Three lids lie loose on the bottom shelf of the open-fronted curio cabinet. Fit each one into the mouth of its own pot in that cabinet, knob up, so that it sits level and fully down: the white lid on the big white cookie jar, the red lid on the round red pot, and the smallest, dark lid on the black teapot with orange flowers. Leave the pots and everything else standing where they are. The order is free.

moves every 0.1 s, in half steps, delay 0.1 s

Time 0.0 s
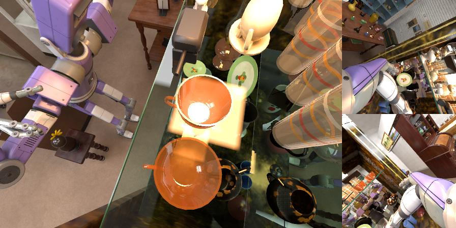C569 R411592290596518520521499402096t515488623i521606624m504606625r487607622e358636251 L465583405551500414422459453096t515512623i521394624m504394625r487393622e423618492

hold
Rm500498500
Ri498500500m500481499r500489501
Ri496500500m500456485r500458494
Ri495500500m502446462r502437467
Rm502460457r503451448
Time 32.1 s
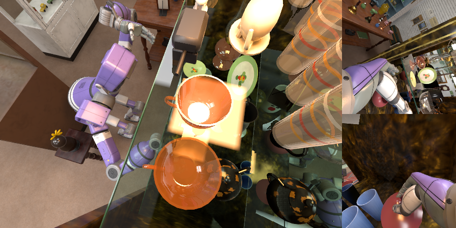C569 R515726262574567496494500400009t514527624i516559625m507545563r490543556e424729255 L465645405551500414422459453096t515512623i521394624m504394625r487393622e429682490

R508462587500462500500e524492509
R509462591502462499500e531490511
R511464589502464499500e534490515
R511466591500464500500e534490517
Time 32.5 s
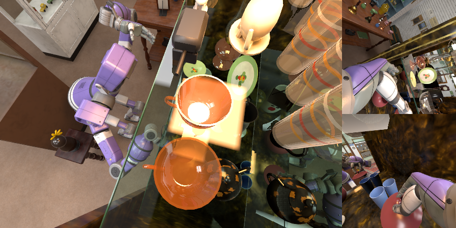C569 R517718282572567516522500402009t514527624i516559625m507545563r490543556e430727257 L465646405551500414422459453096t515512623i521394624m504394625r487393622e429682490

R513470590500464500500
R513480588500464500500t502510498
R514488588502462499500
R514500588502462499500e525504521
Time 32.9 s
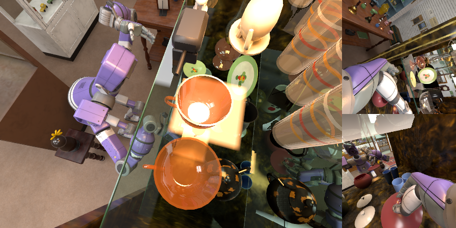C569 R519712303565568535547500412009t514527624i516559625m507545563r490543556e438726262 L465645405551500414422459453096t515512623i521394624m504394625r487393622e429682490

R513508584500466500500e523506520
R512512574500470500500e521510521
R512512559500474500500e514510517
R509508541501482497500
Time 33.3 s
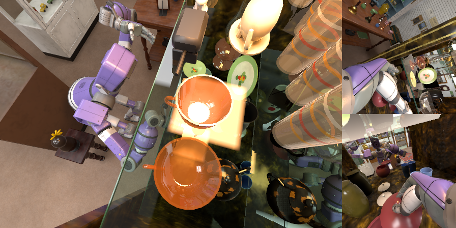C569 R522713322554568551569500427009t515527624i516559625m507545563r490543556e444727267 L465646405551500414422459453096t515512623i521394624m504394625r487393622e428682490

R504504526501490497500
R502504512500494500500
hold
hold
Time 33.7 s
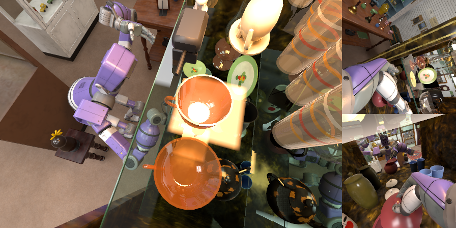C569 R523714329549567556575499434009t515527624i516559625m507545563r490543556e445728269 L465646405551500414422459453096t515512623i521394624m504394625r487393622e429682490

hold
R497502509
R494504523501500502500
R491508538
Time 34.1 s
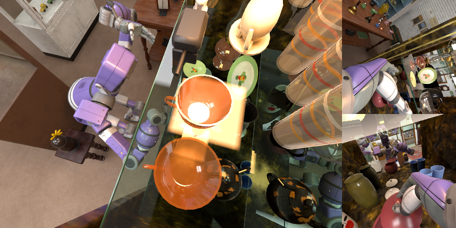C569 R523715330549567556576500435009t515527624i516559625m507545563r490543556e445729270 L465646405551500414422459453096t515512623i521394624m504394625r487393622e429682490

R488510548501500502500
R488514543
R492516530499500503500
R496518516
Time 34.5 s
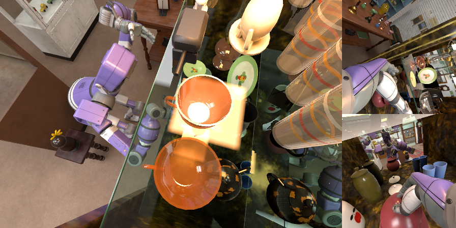C569 R520717339548568556576501435009t515527624i516559625m507545563r490543556e449730275 L465646405551500414422459453096t515512623i521394624m504394625r487393622e429682490

R499516504
R500514500
R500510500
R500506500
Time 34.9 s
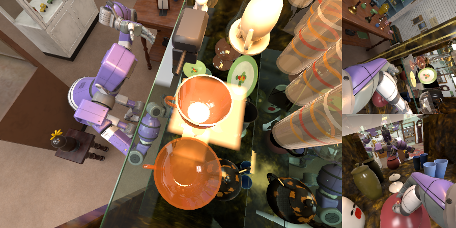C569 R520721341547568556576501435009t515527624i516559625m507545563r490543556e449732276 L465646405551500414422459453096t515512623i521394624m504394625r487393622e429682490

R499504498
hold
R500500500
hold
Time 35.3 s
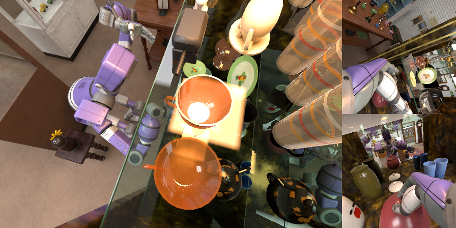C569 R520722340547568556576501435009t515527624i516559625m507545563r490543556e449733276 L465645405551500414422459453096t515512623i521394624m504394625r487393622e429682490

hold
Rt501508498i501493498
Rt500503499i500497499
Rt500499500i500501500
Rt500499500i500501500
R500502500t500498500i500502500
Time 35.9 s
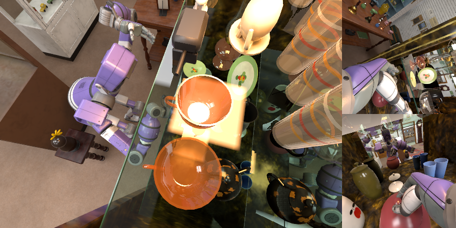C569 R520722340547568556576501435011t515526624i516560625m507545563r490543556e449733276 L465646405551500414422459453096t515512623i521394624m504394625r487393622e429682490

Ri500502500
Rt500496500i499505500m500500501
Rt500492500i499512500m500498504r500498504
Rt500487500i499517500m500499507r500497507
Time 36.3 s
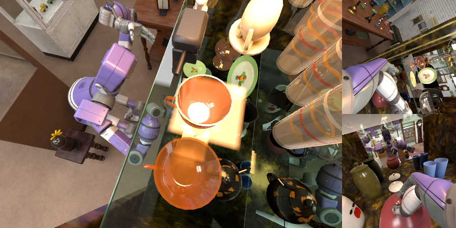C569 R520722340547568556576501435016t515523624i515564625m507545564r490543556e449733276 L465646405551500414422459453096t515512623i521394624m504394625r487393622e429682490

Rt500490500i500514500m500500505r500497507
Rt500496500m499500506r500499505
Rm499500505r500500503
hold
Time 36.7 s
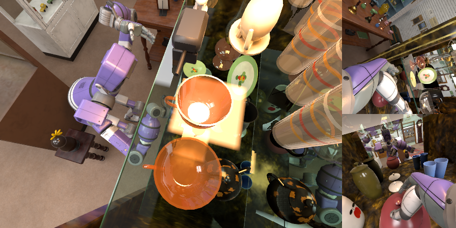C569 R520722340547568556576501435034t515512624i515580625m506543572r490540564e449733276 L465646405551500414422459453096t515512623i521394624m504394625r487393622e429682490

Rr500500501
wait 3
R499496498
R497490497e500490492
R497478490499498498500
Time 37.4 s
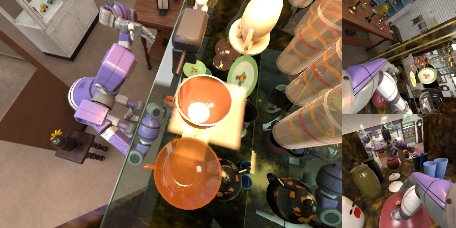C569 R520722340547568556576501435034t515513624i515580625m506543574r490540566e449733276 L465646405551500414422459453096t515512623i521394624m504394625r487393622e429682490

R502470485
R514464479501496497500
R530464476503494497500
R552474473503492497500
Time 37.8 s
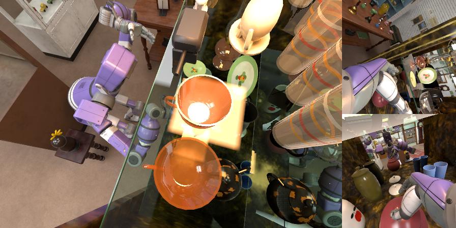C569 R521716337547568557577500436034t515513624i515580625m506543574r490540566e449729274 L465645405551500414422459453096t515512623i521394624m504394625r487393622e429682490

R571490472503492497500
R582514475503490497500e506502505
R587536477503490497500e507508510
R590550481501492497500e510514520
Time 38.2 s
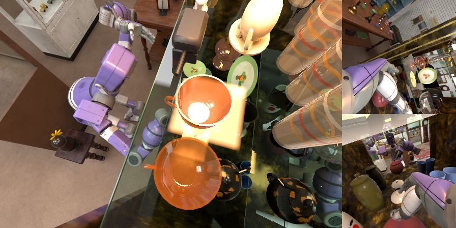C569 R535713332544566561581501442034t515513624i515580625m506543574r490540566e450727274 L465646405551500414422459453096t515512623i521394624m504394625r487393622e428682490

R587558484501492497500e514514525
R583562485501492497500e516512531
R582564487501492497500e521508535
R580562488501492497500
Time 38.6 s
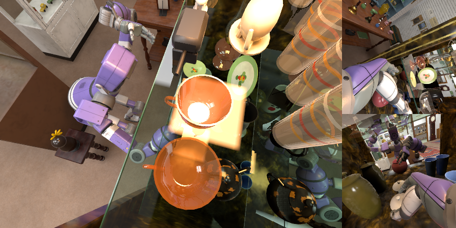C569 R554725328540564565585501448034t515513624i515580625m506543574r490540566e453729279 L465645405551500414422459453096t515512623i521394624m504394625r487393622e428682490

R576560487501492497500
R566552490499494498500
R554544492499496498500
R538530495499496498500
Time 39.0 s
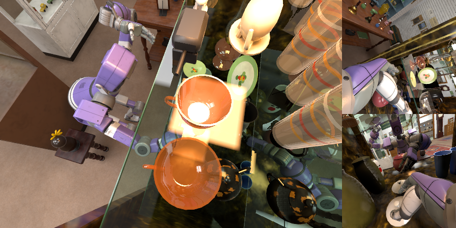C569 R570737325536563568588500453034t515513624i515580625m506543574r490540566e460728289 L465646405551500414422459453096t515512623i521394624m504394625r487393622e428682490

R526520496
R515512500
R504506501500500500500
hold
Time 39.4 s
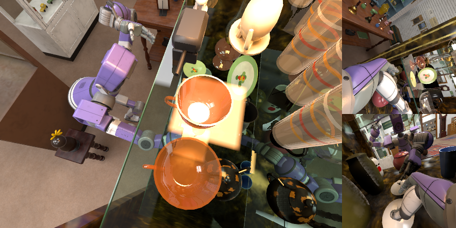C569 R577742324535563569589500455034t515513624i515580625m506543574r490540566e464725296 L465646405551500414422459453096t515512623i521394624m504394625r487393622e428682490

hold
R501506504
R504512507
R506522513
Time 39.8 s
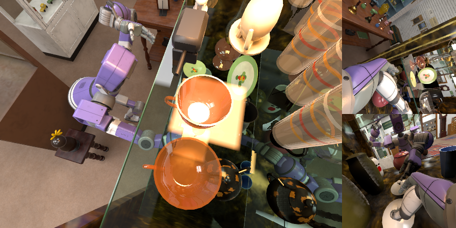C569 R577743324535563569590500455034t515513624i515580625m506543574r490540566e464725296 L465645405551500414422459453096t515512623i521394624m504394625r487393622e428682490

R509530516
R509534516
R509530516
R506524513
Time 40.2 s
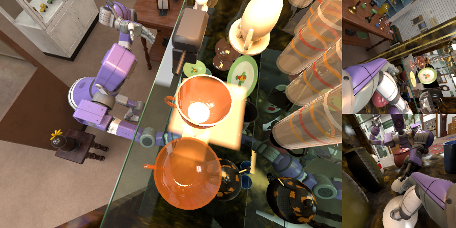C569 R579748327535563569590500456034t515513624i515580625m506543574r490540566e465726301 L465646405551500414422459453096t515512623i521394624m504394625r487393622e428682490

R505516509
hold
hold
hold
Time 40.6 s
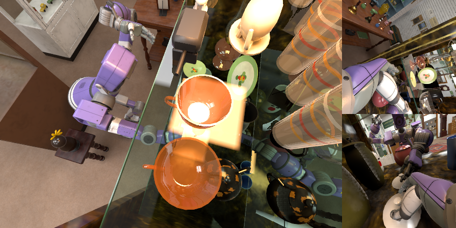C569 R580752330535563569590500456034t515513624i515580625m506543574r490540566e466726304 L465646405551500414422459453096t515512623i521394624m504394625r487393622e428682490

hold
R500500500t500503500i500497500
Rt500505500i500495500
Ri500495500
Rt500504500i500495500
Rt500504500i500495500
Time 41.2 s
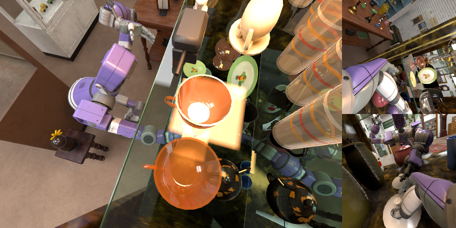C569 R580752329535563569590500455028t515517624i515576626m506543574r490540566e466726304 L465646405551500414422459453096t515512623i521394624m504394625r487393622e428682490

Rt500504500i500495500
Rt500504500i500495500
Rt500504500i500494500
Rt500504500i500494500
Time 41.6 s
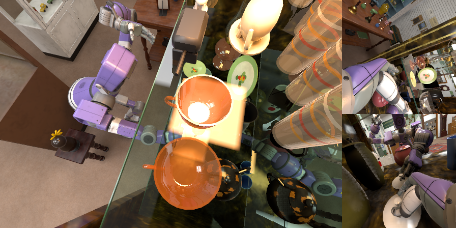C569 R580752329535563569590500455020t515521624i515571626m506543574r490540566e466726304 L465646405551500414422459453096t515512623i521394624m504394625r487393622e428682490

Rt500505500i500494500
Rt500505500i500494500
Rt500505500i500494500
Rt500499500i500494500
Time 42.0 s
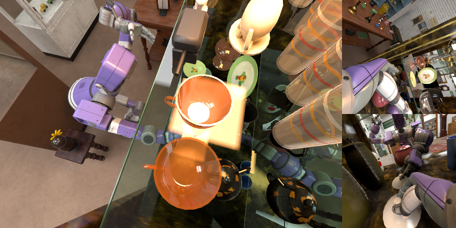C569 R580752329535563569590500455012t515526625i516564626m506543574r490540566e466726304 L465646405551500414422459453096t515512623i521394624m504394625r487393622e428682490

Rt500501499i500498499
Rt501506498i501494498m500500499
Rt501512497i501492497m500500497r500500497
R500500500i501491497
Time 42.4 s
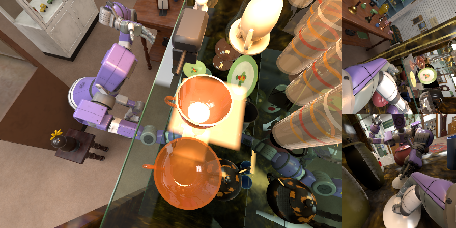C569 R580752329535563569590500455010t515527624i516560625m506544574r490540566e466726304 L465646405551500414422459453096t515512623i521394624m504394625r487393622e428682490

Rm500500497r500500497
Rm500500497r500500497
Rm500500497
Rm500500497r500500497
hold
Rm500500497r500501497
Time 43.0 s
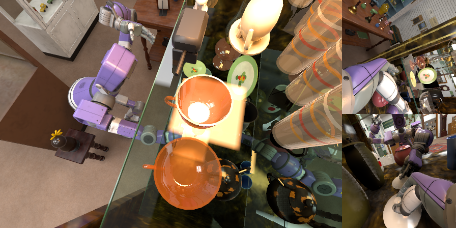C569 R580752329535563569590500455008t515528624i516560625m506544568r490540560e466726304 L465646405551500414422459453096t515512623i521394624m504394625r487393622e428682490

hold
Rm500500497r500501498
R500494500
R498486501m500501498r500501499
R493472504
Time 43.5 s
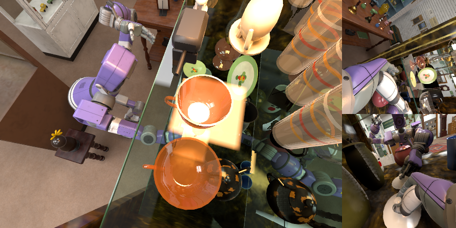C569 R580751330535563569590500455008t515528624i516560625m506544564r490541557e466726304 L465646405551500414422459453096t515512623i521394624m504394625r487393622e428682490

R486462509500502500500
R476446516
R465434523500504500500e485500457
R455426531500504500500
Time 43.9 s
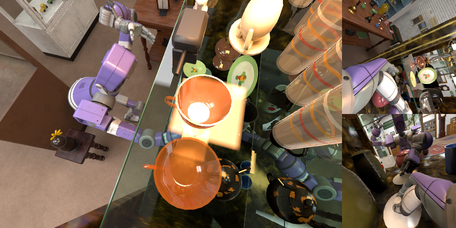C569 R575741332536563569589499454009t514528624i516560625m506545563r490542556e464727298 L465646405551500414422459453096t515512623i521394624m504394625r487393622e429682490

R447422537500504500500
R443424540501504502500
R442426543501506502500
R441434547502506499500
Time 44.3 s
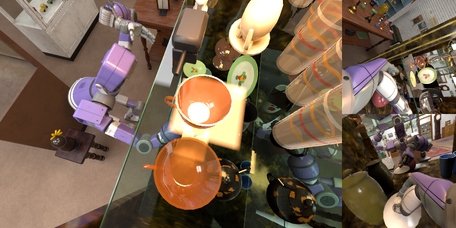C569 R564725341539563567587500450009t514528624i516560625m506545563r490542556e461727291 L465646405551500414422459453096t515512623i521394624m504394625r487393622e429682490

R439444554500506500500
R435456562501508502500e507488508
R432464571501510502500e512488517
R436470576500512500500e516488533
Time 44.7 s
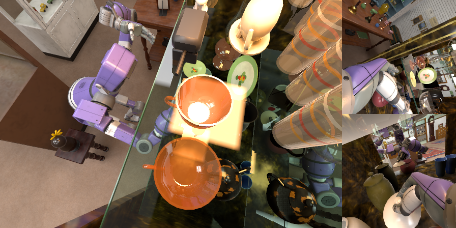C569 R550714353544563564583500444009t514528624i516560625m506545563r490542556e462725291 L465645405551500414422459453096t515512623i521394624m504394625r487393622e429682490

R443470578500512500500
R452464582501510502500
R465460582499510503500
R485462580498510501500e527450567
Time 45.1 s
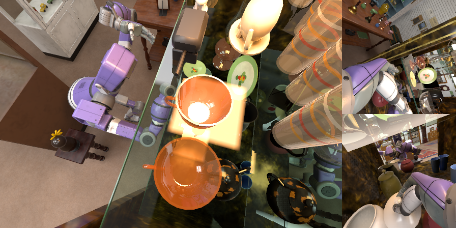C569 R538706370549563561578500437009t514528624i516560625m506545563r490542556e466722300 L465646405551500414422459453096t515512623i521394624m504394625r487393622e429682490

R501468579500508500500e522436558
R512480567500506500500e515436548
R517490554500504500500e508450539
R518498536500502500500e503468529
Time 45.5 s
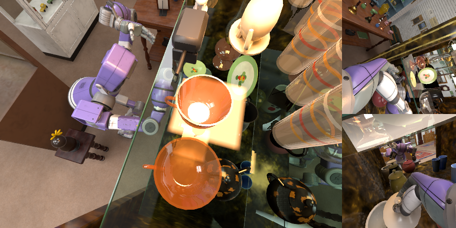C569 R539701386553563557574499432009t514528624i516560625m506545563r490542556e471709313 L465645405551500414422459453096t515512623i521394624m504394625r487393622e428682490

R513504523500502500500e501480518
R507502510
Rt502510498m500500499r500501499
hold
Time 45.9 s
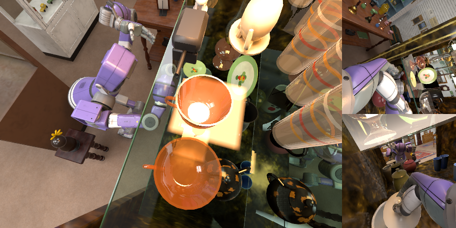C569 R542701390553563556573500431009t514528624i516560625m506545563r490542556e471704318 L465646405551500414422459453096t515512623i521394624m504394625r487393622e429682490

hold
R505502509e500492506
R513504521e501482516
R521506540e500472534
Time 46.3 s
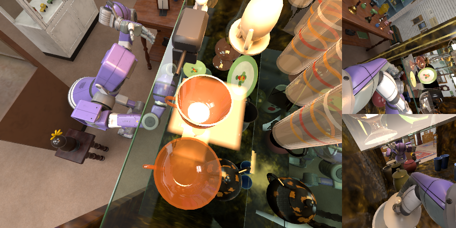C569 R543701391553563556573500432009t515529624i516560625m506545563r490543555e471704318 L465645405551500414422459453096t515512623i521394624m504394625r487393622e428682490

R528510550499500503500e497462545
R527512546499500504500e495462545
R522516537501500504500e495472537
R513516523501500504500e497482524
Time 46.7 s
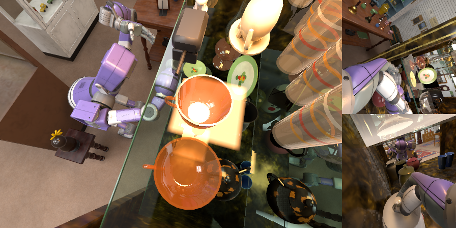C569 R548704401552564556573501432009t515529624i516560625m506545563r490543555e471697327 L465645405551500414422459453096t515512623i521394624m504394625r487393622e429682490

R507516508500500506500e497490511
R504514501e499492503
R502512499499500503500e497490499
Re500494500
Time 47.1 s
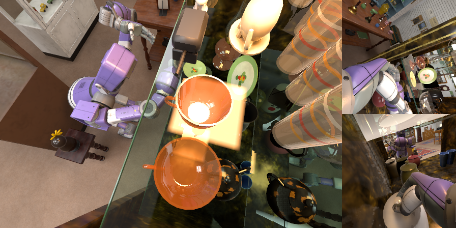C569 R550708403550566556573503432009t515529624i516560625m506545563r490543555e470693330 L465646405551500414422459453096t515512623i521394624m504394625r487393622e429682490

R500504500
R500504500501500502500e500496500
Re497492497
hold
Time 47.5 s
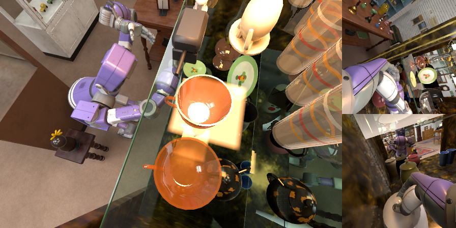C569 R550709403549567556573504431009t515529624i516560625m506545563r490543555e470692330 L465646405551500414422459453096t515512623i521394624m504394625r487393622e429682490

hold
hold
hold
Rt501505499i500496499
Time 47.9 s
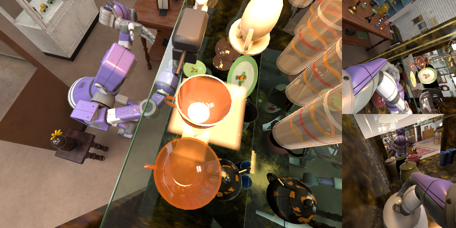C569 R550709403549567556573504432009t515529624i516560625m506545563r490543555e470692330 L465646405551500414422459453096t515512623i521394624m504394625r487393622e429682490

Rt499500500i500499500
Rt500499500i500501500
Rt500498500i500501500
Rt501498500i500502500
